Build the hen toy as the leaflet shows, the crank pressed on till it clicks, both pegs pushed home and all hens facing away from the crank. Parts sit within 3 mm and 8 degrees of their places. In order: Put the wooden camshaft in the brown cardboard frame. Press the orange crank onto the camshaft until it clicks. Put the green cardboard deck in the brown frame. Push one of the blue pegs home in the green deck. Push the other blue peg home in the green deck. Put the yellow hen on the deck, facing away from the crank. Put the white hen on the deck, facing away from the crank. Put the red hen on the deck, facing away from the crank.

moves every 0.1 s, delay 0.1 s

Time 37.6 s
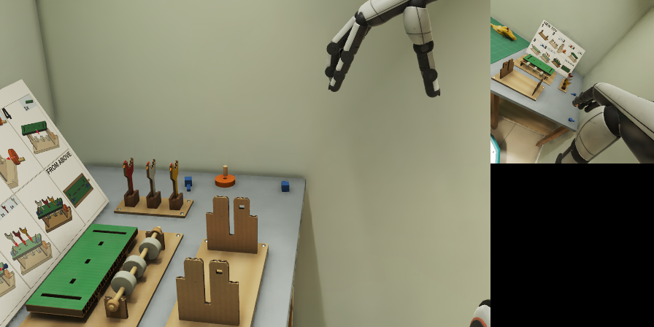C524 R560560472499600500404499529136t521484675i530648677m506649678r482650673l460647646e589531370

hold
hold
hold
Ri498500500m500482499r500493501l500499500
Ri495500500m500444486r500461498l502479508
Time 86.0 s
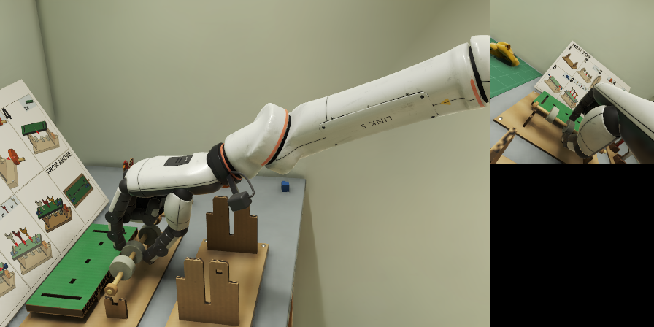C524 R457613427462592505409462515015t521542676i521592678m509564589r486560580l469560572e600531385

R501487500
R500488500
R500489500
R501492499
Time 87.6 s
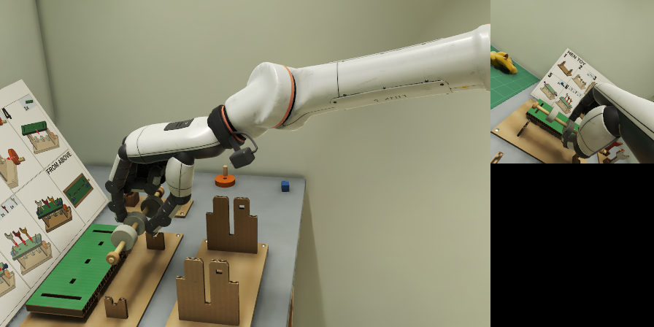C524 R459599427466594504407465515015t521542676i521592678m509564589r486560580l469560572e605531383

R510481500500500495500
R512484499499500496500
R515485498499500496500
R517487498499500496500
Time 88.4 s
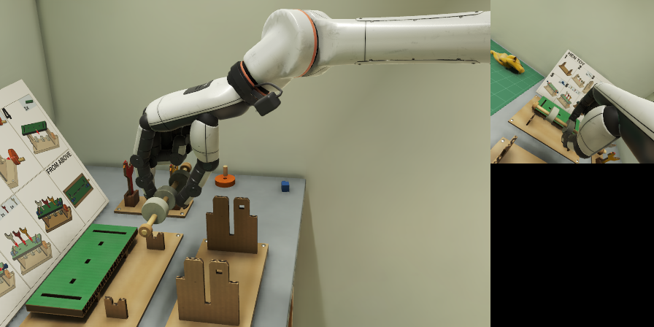C524 R472588425478597502404477515015t521542676i521592678m509564589r486560580l469560572e612531380

R519499497499499496500
R519500498499500495500
R520499498499500495500
R520499497500500496500
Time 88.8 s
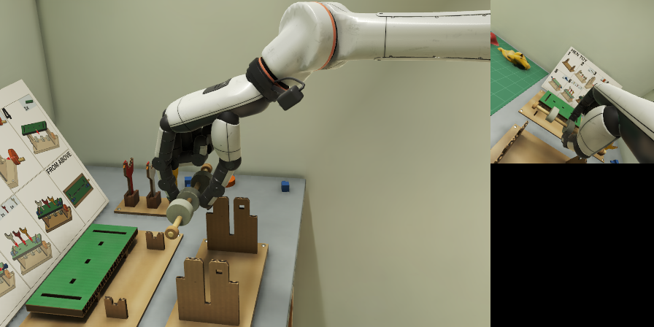C524 R481588424483599501403483515015t521542676i521592678m509564589r486560580l469560572e616532377

R519500497500500496500
R517505497499500496500
R514510498499500497500
R509514499
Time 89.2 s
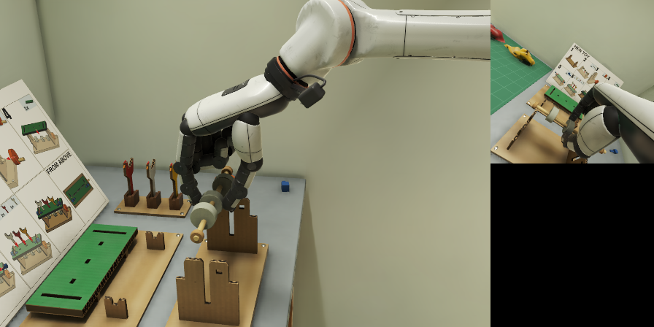C524 R489589422487599501402487516015t521542676i521592678m509564589r486560580l469560572e621533374

R504513500
R501510501
R500507501
R500504501
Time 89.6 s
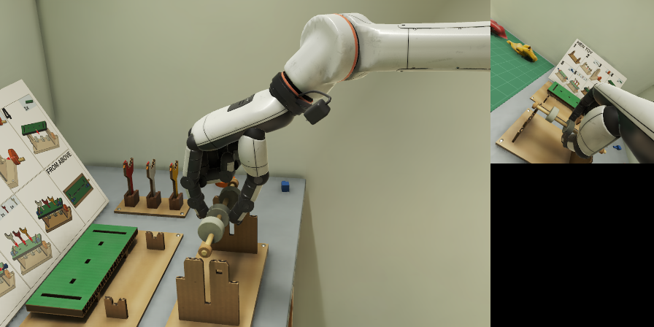C524 R491594422488599501402488515015t521542676i521592678m509564589r486560580l469560572e622533374

hold
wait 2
R500500500
R500501499
R500502499
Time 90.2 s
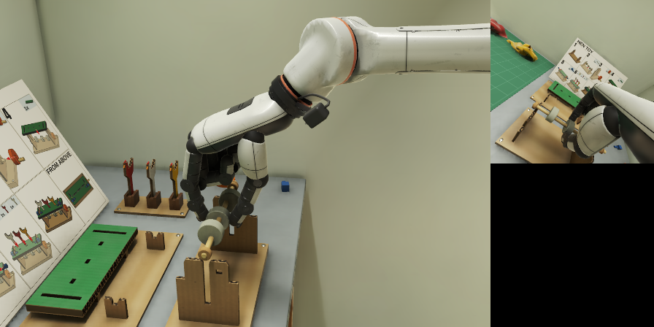C524 R491595422488599501402489515015t521542676i521592678m509564589r486560580l469560572e622533374

R500503500500499500500
R500503500
R500503499
R500502499
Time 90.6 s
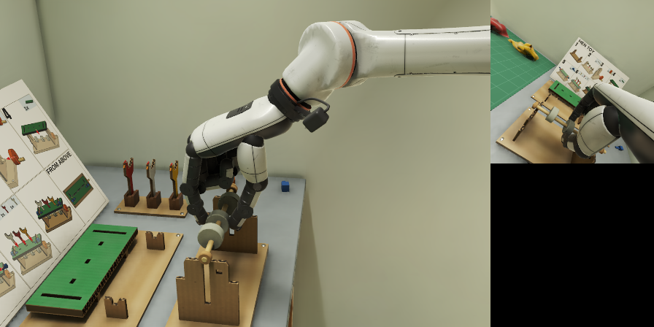C524 R491597422489599501402489515015t521542676i521592678m509564589r486560580l469560572e622533374

R500501499
hold
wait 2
R501500501
R501501501
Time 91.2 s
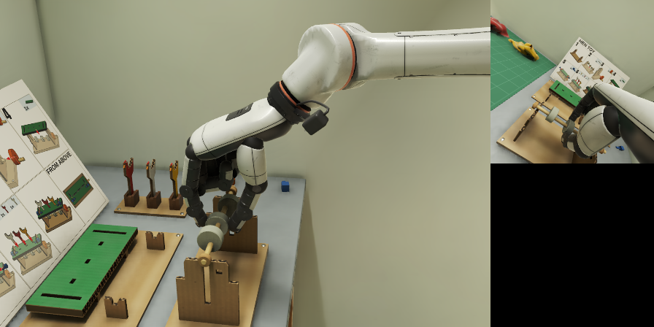C524 R490597422489599500402489515015t521542676i521592678m509564589r486560580l469560572e622533374

R500501501
R500500501
hold
hold
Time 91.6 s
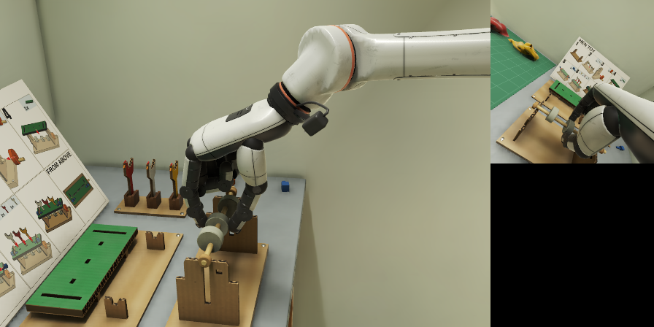C524 R490598422489599500402489515015t521542676i521592678m509564589r486560580l469560572e621533374

R500500501
R500501501
R501502500
R501503500
R501503500
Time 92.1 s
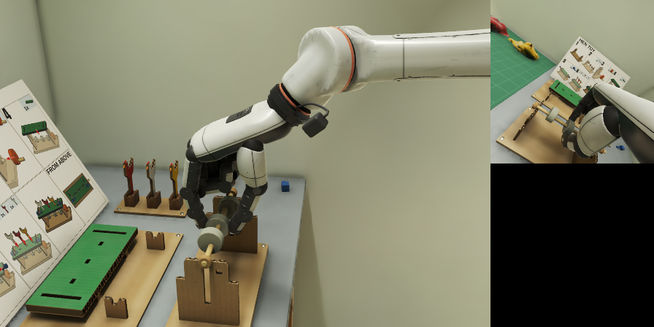C524 R491599422489599500402489515015t521542676i521592678m509564589r486560580l469560572e621533374

R500503500
R500503500500501500500
R500504500
R500504500
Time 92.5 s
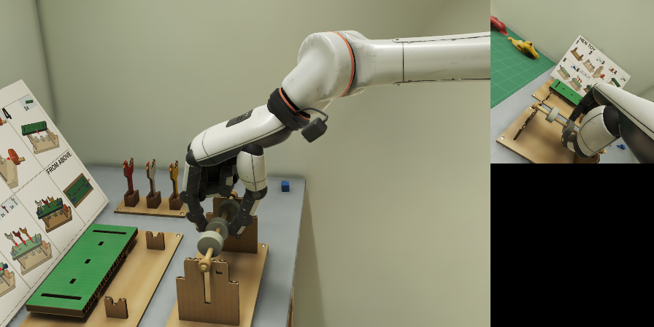C524 R490600422489599500402489515015t521542676i521592678m509564589r486560580l469560572e621533374

R500504500
R500503500
R501503500
R501502500
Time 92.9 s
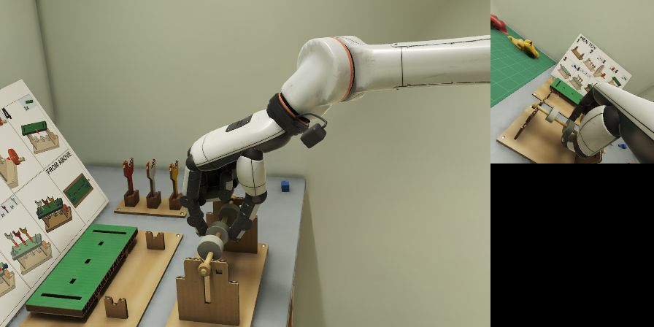C524 R490602422489599500402489515015t521542676i521592678m509564589r486560580l469560572e621533374

R500501501
hold
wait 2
R501501500
R501502500
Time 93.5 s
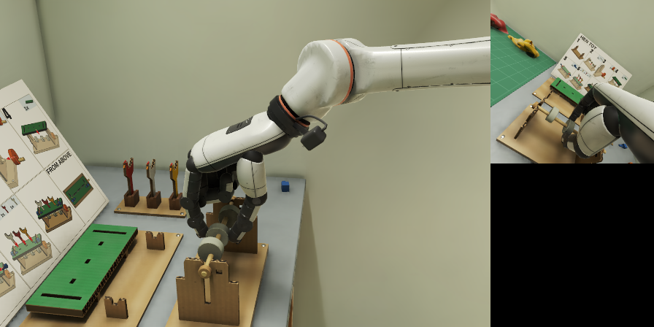C524 R490602422489599500402489515015t521542676i521592678m509564589r486560580l469560572e621533374

R500504500
R500505500
R501507501
R501508501
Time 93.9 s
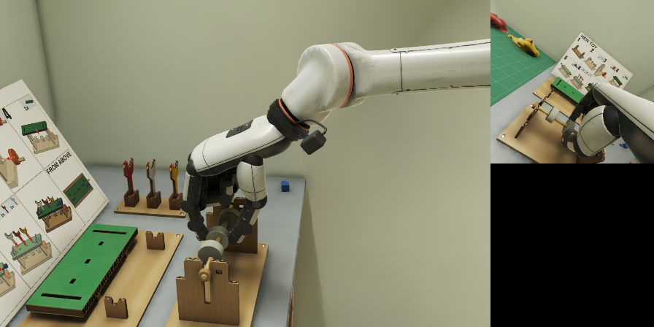C524 R490604422489599500402489515015t521542676i521592678m509564589r486560580l469560572e621533374

R501508501
R500508500
R500508501
R500508501
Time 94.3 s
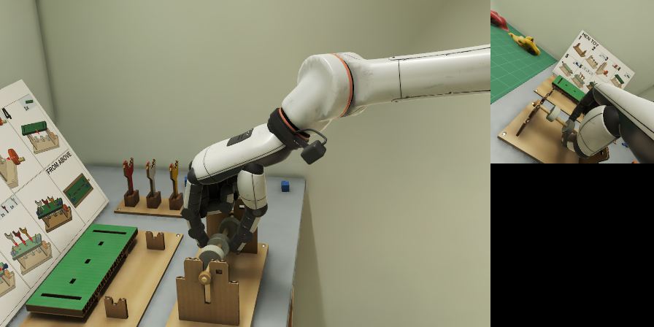C524 R490608422489599500402489515015t522542676i521592678m509564589r486560580l469560572e621533374

R501508500
R501509499
R500509500
R500509500
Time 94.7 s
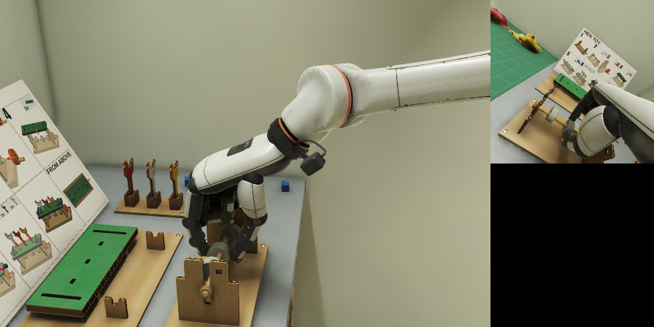C524 R491611422489599500402489515015t522542676i521592678m509564589r486560580l469560572e620533375

R500508500
R500505500
R501503500
R501503500
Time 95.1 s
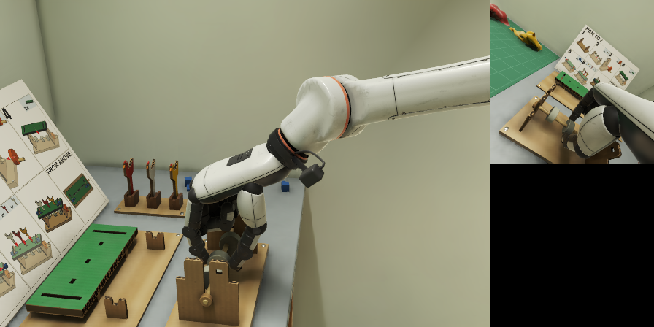C524 R490615422489599500402489515015t522542676i521592678m509564589r486560580l469560572e619532375

hold
R500501500
hold
hold
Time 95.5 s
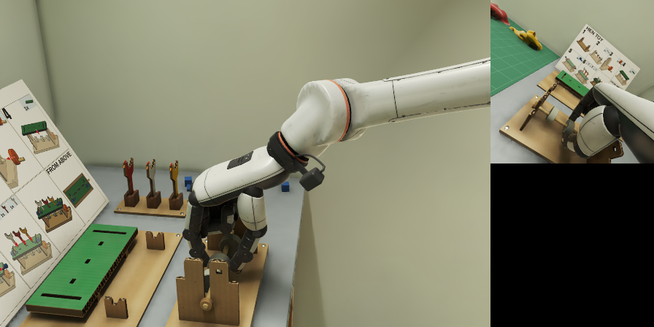C524 R490616422489599500402489515015t522542676i521592678m509564589r486560580l469560572e619532375

hold
Rt500509498i501490498
Rt500499500i500499500
Ri500501500
Rt500499500i500501500
Rt500499500i500502500
Rt500498500i500502500
Rt500491500i500508500m500497504r500500504l501497503
Rt500492500i500506500m500499505r500498505l500498504
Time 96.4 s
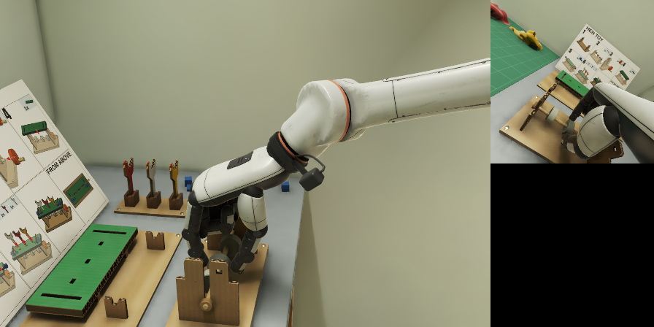C524 R490616422489599501402489515019t521539676i521595678m509564589r486560580l469560572e619532375

Rm500499511r500496506l501497508
Rt500499500m500499510r500498508l500500505
Rm500498506r500500506l501499503
Rm500499504r500500506l500500502
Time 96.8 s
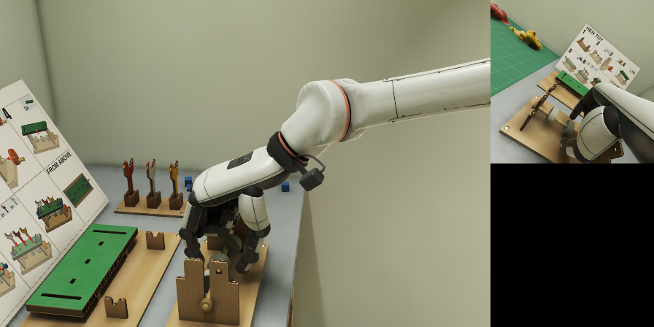C524 R490616422489599501402489515029t521532676i521601678m509562600r486557587l469556579e619532375

Rm500500503l500500502
Rr500500503l500500502
Rm500501502l501500502
R501497500m500501502l501500502
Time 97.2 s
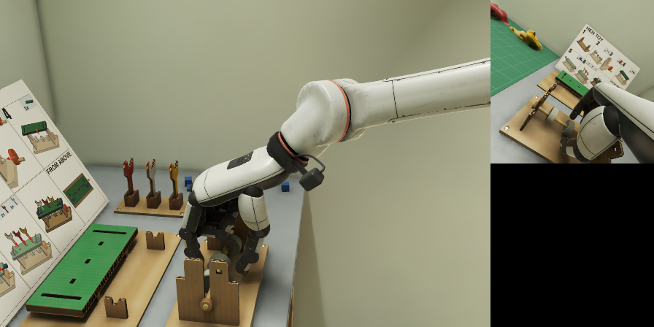C524 R490616422489599500402489515028t521532677i521602678m509561604r486557593l469556582e619532375

R501492500l501500502
R501485501501499500500l500499502
R501479500
R500473499502499500500
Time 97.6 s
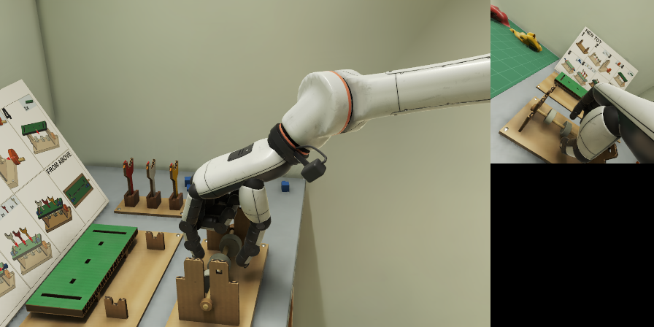C524 R491612422489599501402489514028t521532677i521602678m509561605r486557594l470556584e620533375

R500468498l501500500
R500463499502499499500
R500462500503499499500
R500465506503499500500
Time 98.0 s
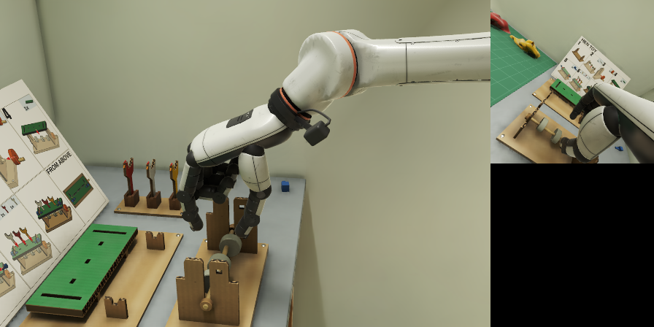C524 R491597422489599504402488513028t521532677i521602678m509561605r486557594l470556585e622533374

R500471514504499500500
R500480522506498499500
R500488529509497498500
R501494533510496499500
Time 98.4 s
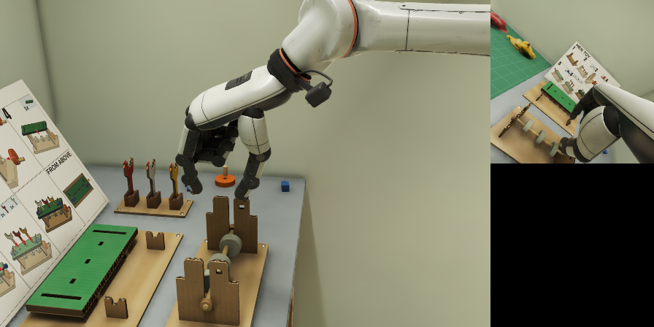C524 R491586429489599512401488510028t521532677i521602678m509561605r486557594l470556585e621533374

R501497534510496499500
R501497534510497499500t500505500i500493500
R500498535510497499500t500511500i500489500
R500499535510497500500t500505499i500494499m500501499r500500499l500500499
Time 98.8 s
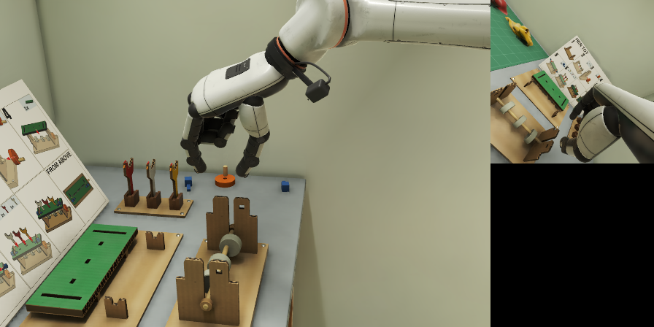C524 R491585445490596526401489502024t521534677i521598678m509561605r486557594l470556585e616532376

R501500536510498500500t501500500i500498499m500501500r499500500l500499500
R502500536510498499500t500502500i500497500l500500501
R502498534510497499500t500502501r500500501l500500501
R502498534510497499500t500504500
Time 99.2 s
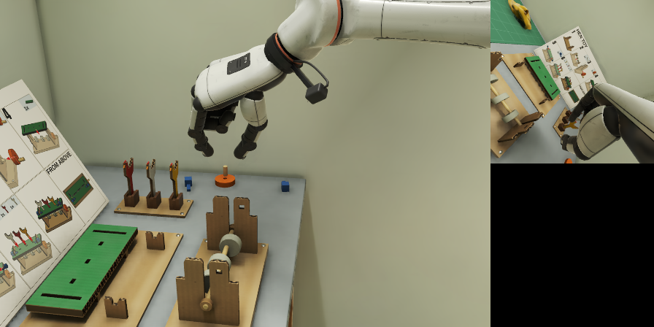C524 R491584461490592538401490497017t521539676i522593678m509562605r485557594l470555585e611531378

R502499534510497500500t500504499i500495499r500500499l500500499
R501501535511497500500t500502500i500499500r500500499
R500503534511497499500l501500500
R500507533511497499500r500500501
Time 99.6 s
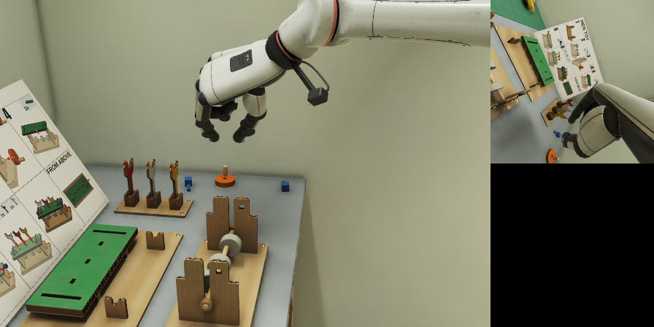C524 R491584477488585551401492490011t521543676i522589678m509562605r486557593l469555584e607531381

R501510533510497500500
R501514531508497500500
R501518530506498500500
R500522528505499500500
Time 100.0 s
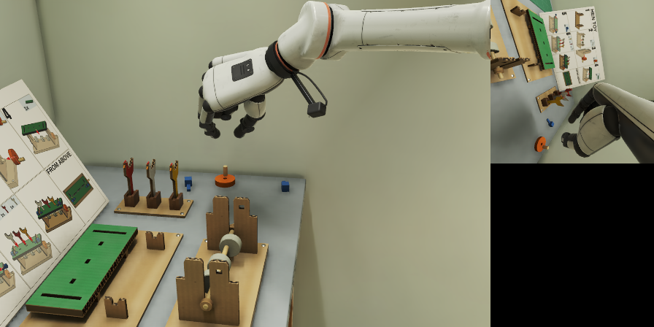C524 R491589492487578561401495485012t521543677i522589678m509562605r486557594l470555585e602531386

R499524526505499500500
R498526524505499500500
R498527522504499500500
R497528521504498500500
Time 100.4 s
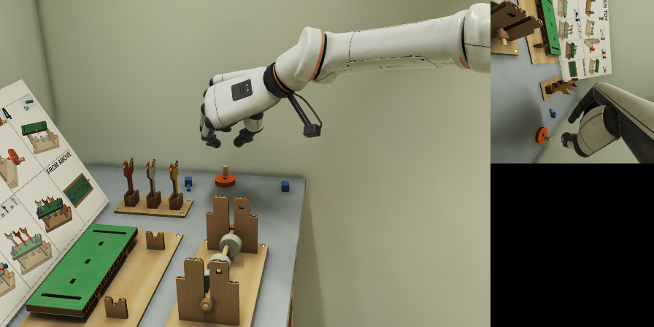C524 R490600504486574565401497483012t521543677i522589678m509562605r486557594l470555585e597532392

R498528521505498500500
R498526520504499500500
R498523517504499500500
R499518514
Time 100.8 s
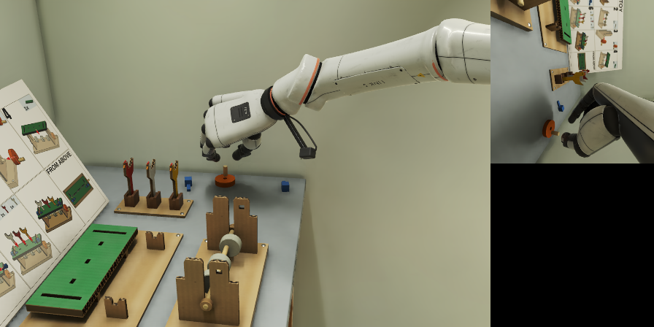C524 R489611513486571569402498481012t521543677i522589678m509562605r486557594l470555585e592534400

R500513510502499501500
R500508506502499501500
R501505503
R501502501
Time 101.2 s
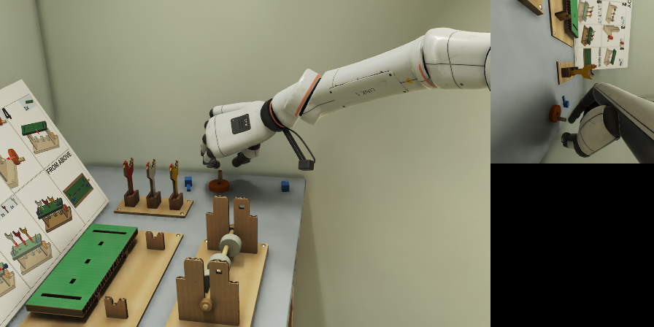C524 R489617518484569571402499480012t521543677i522589678m509562605r486557594l470555585e589535404

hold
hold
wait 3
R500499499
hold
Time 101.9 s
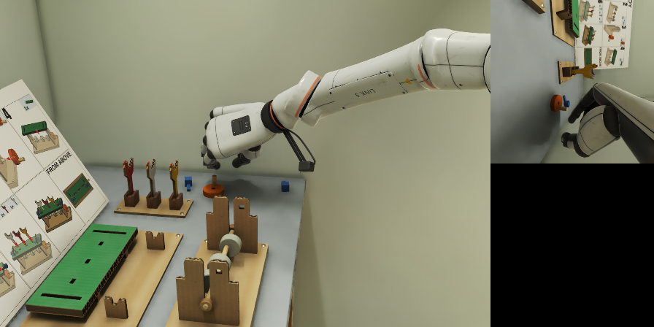C524 R489617518484568571402499480012t521543677i522589678m509562605r486557594l470555585e589536405

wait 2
R500498498
R499496497500499500500
R498494496
R497494494500498500500
R495495491500497500500
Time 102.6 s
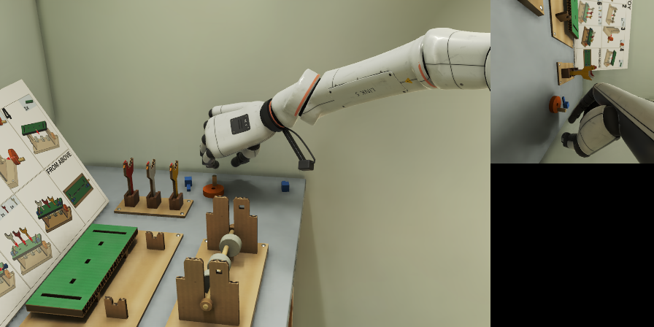C524 R488616517484568571402499479012t521543677i522589678m509562605r486557594l470555585e589535404

R494496490500496500500
R493497490500496500500
R493499490500497500500
R494502491500497500500
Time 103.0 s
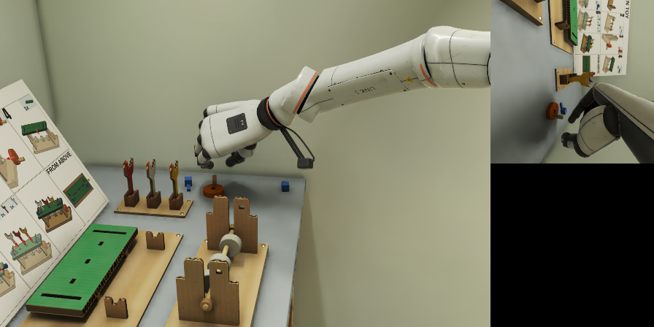C524 R485615513480568570404499474012t521543677i522589678m509562605r486557594l470555585e589535403

R495505492500497500500
R498509495
R500511497
R501510499
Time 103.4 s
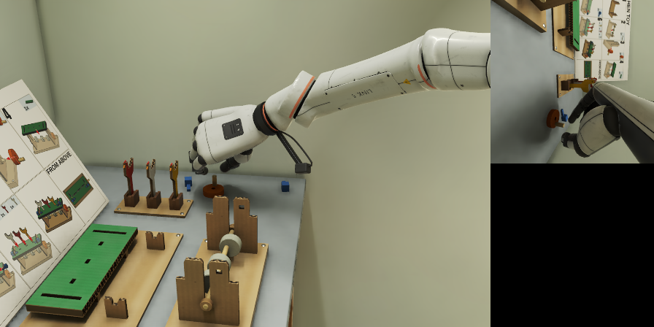C524 R483617510478568569405499470012t521543677i522589678m509562605r486557594l470555585e589535403

R501509499
R501507499
R500505499
R500502499
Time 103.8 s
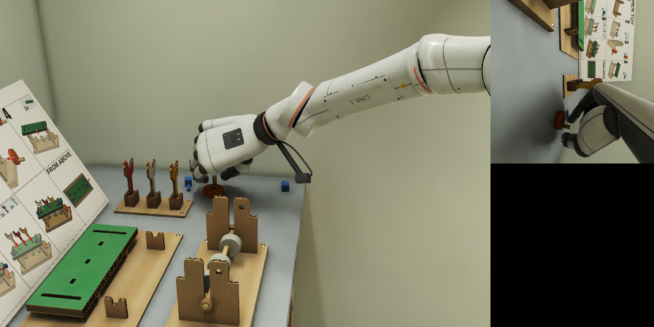C524 R483622510478569569405499470012t521543677i522589678m509562605r486557594l470555585e588536404

R501501499
R501500500
hold
hold
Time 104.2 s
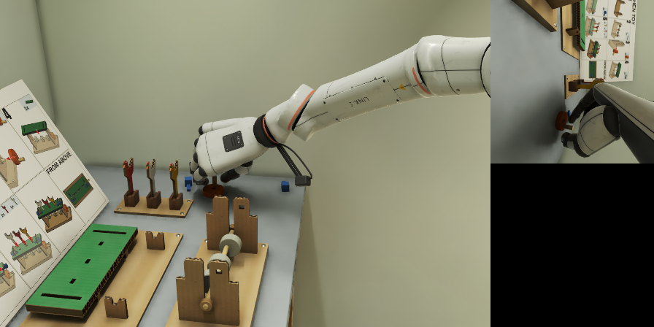C524 R483623509478568569405499470012t521543677i522589678m509562605r486557594l470555585e588536404

hold
Rt500506500i500494500
hold
Ri501494500
Rt500505500i501494500
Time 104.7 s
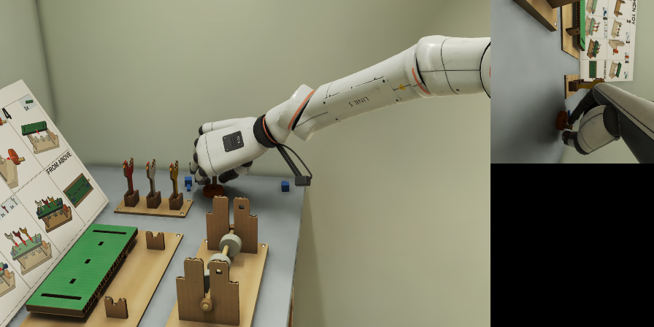C524 R483623510478569569405499470004t522548677i522584678m509562605r486557594l470555585e588536404

Rt500505500i501494500
Rt500505500i501494500
Rt500502500i500495500
Rt500507497i501492497m500500499r500500498l500500499
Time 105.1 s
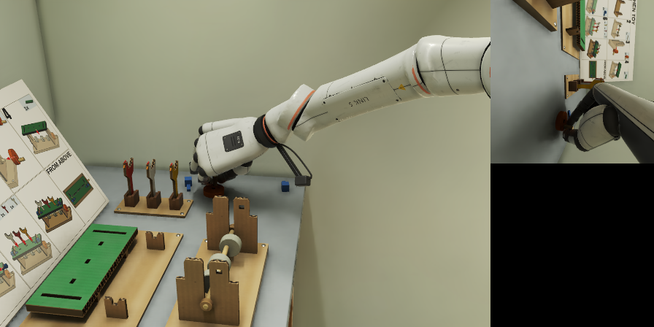C524 R483623510478568569405499470000t522551677i523580679m509562605r486557594l470555585e588536404

Rt501514495i502486494m500499495r500500496l500500496
Rt502520493i503482492r500500496l501500496
Rm500500495r500500496l501501496
Rm500500495r500500496l501501496
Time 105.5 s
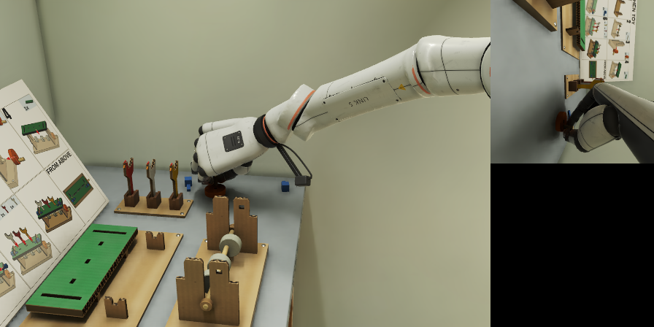C524 R483623510478568569405499470000t521552676i523577678m509562601r486557590l470555581e588536404

Rt502516495i502486495r500500496
Rt502510497i502491497m500500496r500501496l501501497
Rt501508498i501493498m500500496r500501496l500501497
Rm500500496r500501496l500501497
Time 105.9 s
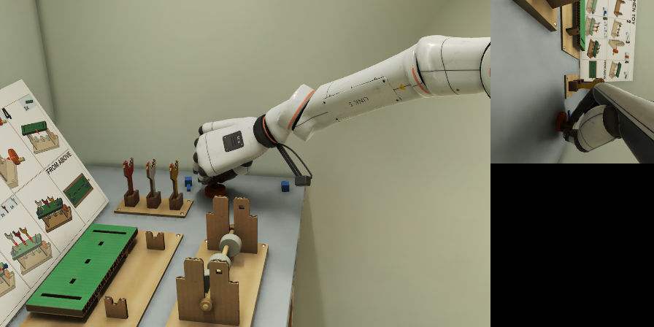C524 R483623510478568569405499470000t521552676i523578678m509562596r486557586l470557577e588536404

Rm500500496r499501496l500501497
R501497499t502509497m500501496r499501497l500501497
R501494499
R500489499499500500500m500502498r500502498l500501498
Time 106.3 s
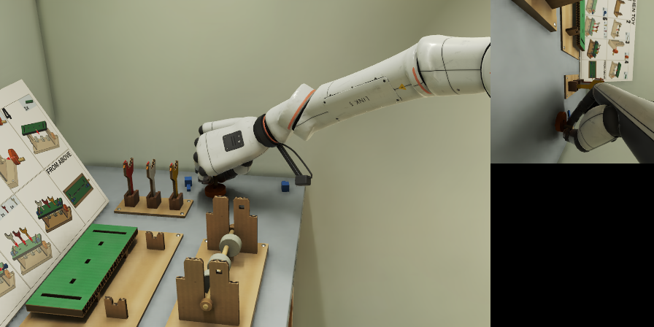C524 R483622509478568569405499470000t521552676i523578678m509563591r486558581l469558573e588536404

R500485500498500500500
R501481499498500501500
R502478498498500501500
R502477495496500500500
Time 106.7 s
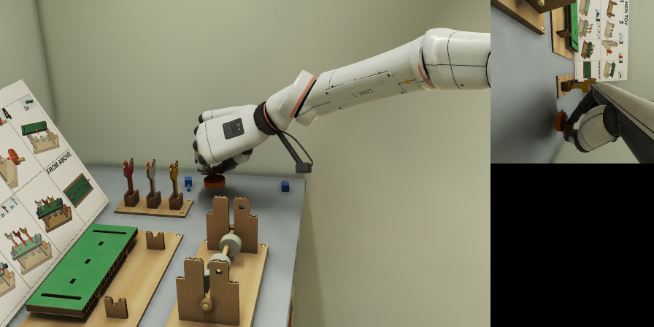C524 R483616509477570568405498470000t521552676i523578678m509564589r486560580l469559572e589535403

R502482492493501500500
R503487491490501501500t502510497i502490496r499501499
R504490489488501501500t501508498i501492497m500500499
R505491487487501502500t502509498i502491497
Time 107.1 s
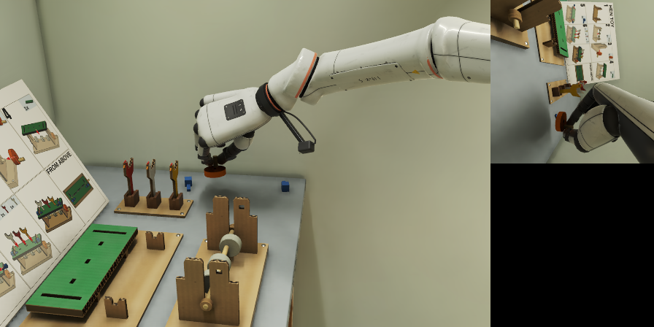C524 R484609505477577559404493472000t521552676i523578678m509564590r486560579l469559572e591534401

R505491485486501502500t502511497i502490497
R505491484486501501500t502513496i502488496
R505491483486501501500t502515495i502486495
R505492484486501501500t502516495i502484494
